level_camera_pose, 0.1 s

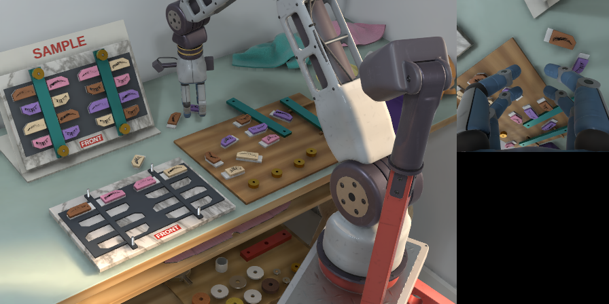R -37 966 1513, 7 100 5, -12 -4 99, 31, tips 18 -24 147, 18 24 147, -18 24 146, -18 -24 146. Base. Camera 1051, 3 59 81, 100 -5 0
R491741628507600505488496599031t500500500i500500500m500500500r500500500 B500500500

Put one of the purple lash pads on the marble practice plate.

R493745645508600502504498600031
